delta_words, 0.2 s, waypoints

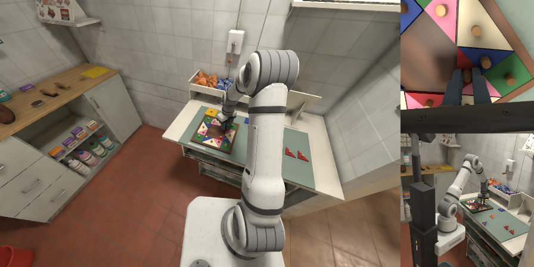R 155 624 579, 0 100 0, 85 0 53, 13. Base. Camera 662, 0 76 65, 100 0 0

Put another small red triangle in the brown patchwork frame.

R right 0 open 9 B500500500
